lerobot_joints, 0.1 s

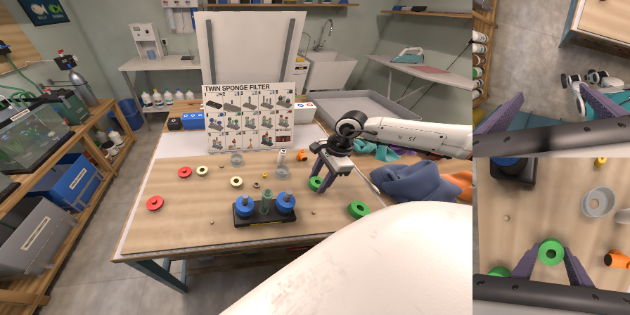R joints 107 97 -121 112 -98 77 -50, 319 -485 882, 0 0 -100, 92 -39 0, 55. L joints 28 101 9 137 -54 106 -130, 231 335 1129, 0 0 -100, 0 -100 0, 128. Torso joints 402. Base. Head -29 44. Camera 142 -39 1375, 63 -34 -70, -48 -88 0
{"right_j1.pos": 106.5, "right_j2.pos": 96.9, "right_j3.pos": -121.4, "right_j4.pos": 112.4, "right_j5.pos": -97.7, "right_j6.pos": 76.8, "right_j7.pos": -50.0, "right_grip.pos": 43, "left_j1.pos": 27.9, "left_j2.pos": 101.4, "left_j3.pos": 9.2, "left_j4.pos": 137.3, "left_j5.pos": -54.4, "left_j6.pos": 106.2, "left_j7.pos": -129.5, "left_grip.pos": 100, "t1.pos": 402.3, "forward.pos": 0.0, "left.pos": 0.0, "turn_left.pos": 0.0, "pan.pos": -28.7, "tilt.pos": 44.1}

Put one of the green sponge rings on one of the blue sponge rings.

{"right_j1.pos": 107.3, "right_j2.pos": 97.7, "right_j3.pos": -119.1, "right_j4.pos": 113.5, "right_j5.pos": -97.0, "right_j6.pos": 79.9, "right_j7.pos": -49.9, "right_grip.pos": 35, "left_j1.pos": 28.2, "left_j2.pos": 101.1, "left_j3.pos": 9.0, "left_j4.pos": 137.3, "left_j5.pos": -54.4, "left_j6.pos": 106.5, "left_j7.pos": -129.4, "left_grip.pos": 100, "t1.pos": 402.4, "forward.pos": 0.0, "left.pos": 0.0, "turn_left.pos": 0.0, "pan.pos": -28.7, "tilt.pos": 44.1}
